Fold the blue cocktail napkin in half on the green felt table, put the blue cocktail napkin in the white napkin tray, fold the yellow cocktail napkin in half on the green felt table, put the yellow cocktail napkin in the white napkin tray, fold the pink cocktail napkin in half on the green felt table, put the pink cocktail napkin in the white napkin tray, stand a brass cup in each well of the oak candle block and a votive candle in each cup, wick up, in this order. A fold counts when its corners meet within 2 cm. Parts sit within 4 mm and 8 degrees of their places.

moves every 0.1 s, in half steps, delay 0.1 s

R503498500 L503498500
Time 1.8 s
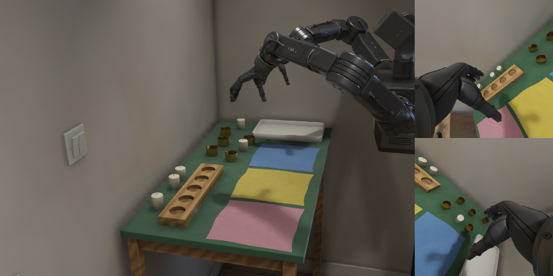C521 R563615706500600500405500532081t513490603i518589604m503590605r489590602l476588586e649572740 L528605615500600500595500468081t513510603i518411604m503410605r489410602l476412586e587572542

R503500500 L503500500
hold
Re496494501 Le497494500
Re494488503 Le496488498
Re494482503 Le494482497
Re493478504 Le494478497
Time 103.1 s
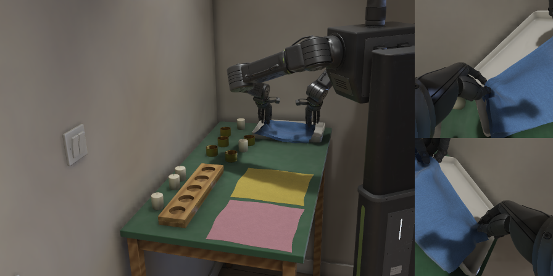C521 R606674742500600500507500600000t514539604i519548606m506546607r490539602l477540592e660581733 L561674757500600500468500405000t517461604i518449605m503460606r489461602l477460592e526601671

R517524536e534542504 L516524535
R517524536e530536503 L514524536
R515524537499500501500e531536501 L515522537500500503500
R515522540496500501500e533538500 L515520537497500503500
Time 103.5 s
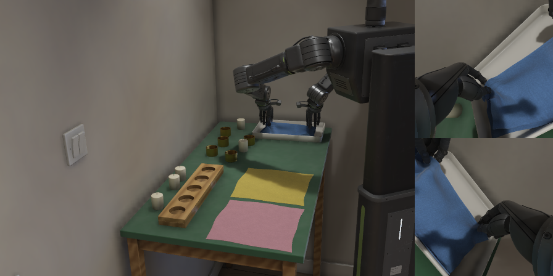C521 R608679748500600500507500600000t514539604i519548606m506546607r490539602l477540592e665587734 L563679763500600500468500405000t517461604i518449605m503460606r489461602l477460592e531604677

R514520536e537540499 L514518536
R516516535494500500500e534536499 L514516533494500503500
R513514526496500501500 L512512527
R510510520496500501500 L510508520494500503500
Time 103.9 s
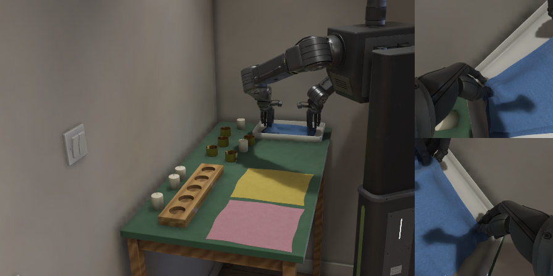C521 R610682754500600497507503600000t514539604i519548606m506546607r490539602l477540592e670593734 L565682770499600497467497405000t517461604i518449605m503460606r489461602l477460592e539606683

R507506510
R504502504
L501498499501500501500
R501498499
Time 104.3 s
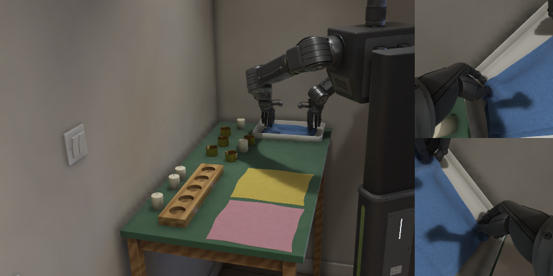C521 R611683756500600495506505600000t514539604i519548606m506546607r490539602l477540592e672594734 L566683772498600495467494406000t517461604i518449605m503460606r489461602l477460592e544607686

hold
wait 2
R504500502500502500500 L503498497503500500500
R507500507503502500500 L504500499504500499500
R511500515506504500500 L506502497506500497500
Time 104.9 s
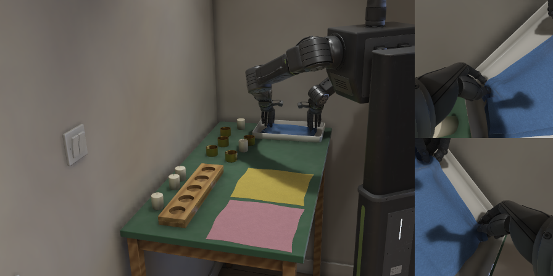C521 R611683757500600495507505600000t514539604i519548606m506546607r490539602l477540592e672594734 L566683772498600496467495406000t517461604i518449605m503460606r489461602l477460592e544607686

R515502519510506499500 L509502498509498498500
R517502522510506499500 L509502498509498498500
R516502520510506499500 L509502498509500498500
R513500518507506499500 L507500499509500498500
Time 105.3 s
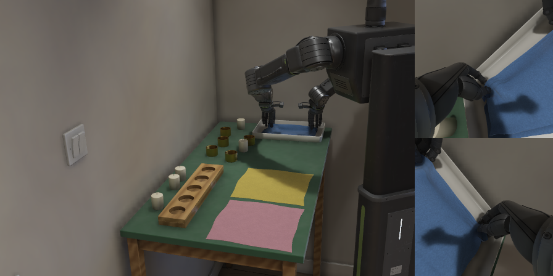C521 R613684760500600499509501600000t514539604i519548606m506546607r490539602l477540592e673595734 L567684772499600500468499405000t517461604i518449605m503460606r489461602l477460592e543608685

R511500515506504500500 L506500497
L503498497504500499500
R504500504503502500500
hold
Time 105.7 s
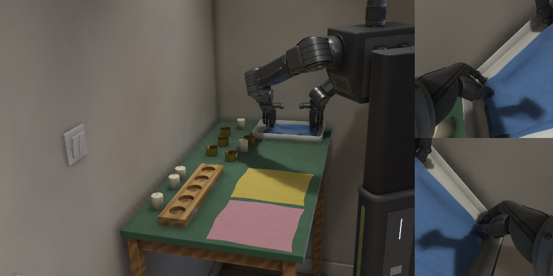C521 R615684763500600502512498599000t514539604i519548606m506546607r490539602l477540592e673596733 L568684772501600503468503405000t517461604i518449605m503460606r489461602l477460592e543608684

hold
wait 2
R502502496 L503502497
R502504496 L503504497
R503506497 L503506497
